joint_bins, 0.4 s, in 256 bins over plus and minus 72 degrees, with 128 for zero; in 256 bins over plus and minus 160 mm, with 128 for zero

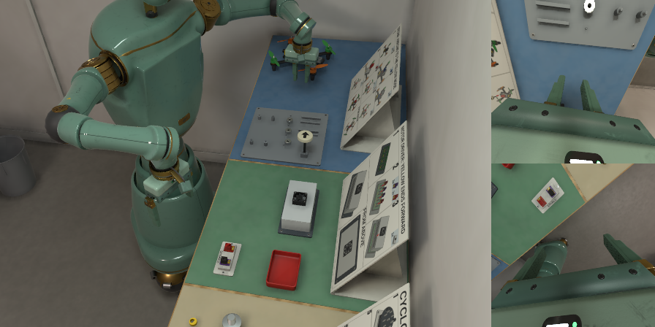R joints 121 57 -106 75 -119 118 157, 539 -435 1067, 0 0 -100, 0 -100 0, 110. L joints 65 71 -51 118 128 -126 14, 415 359 962, 0 1 -100, -96 -29 0, 31. Torso joints 296. Base. Camera 1234 -983 2006, -46 56 -68, 80 60 -4

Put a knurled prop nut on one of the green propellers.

128 128 128 128 128 128 128 255 140 111 114 127 126 125 173 72 128 128 128 128
